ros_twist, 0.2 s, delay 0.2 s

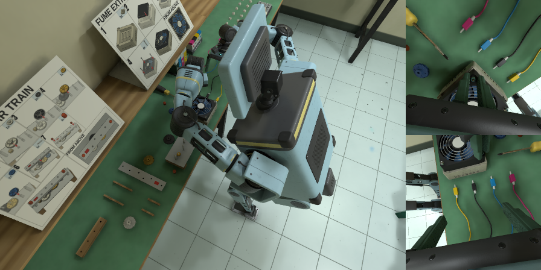R 451 -264 904, 1 50 -86, 100 0 1, 110. L 499 -114 878, 1 0 -100, -84 -55 0, 15. Base. Camera 119 595 1892, 21 -43 -88, -90 -43 0

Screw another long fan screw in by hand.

right_twist: {linear: {x: 0.000, y: 0.000, z: 0.000}, angular: {x: 0.00, y: 0.00, z: 0.00}}
right_gripper: {position: 0.110}
left_twist: {linear: {x: 0.000, y: 0.000, z: 0.000}, angular: {x: -0.01, y: -0.01, z: 2.01}}
left_gripper: {position: 0.015}
cmd_vel: {linear: {x: 0.000, y: 0.000}, angular: {z: 0.00}}
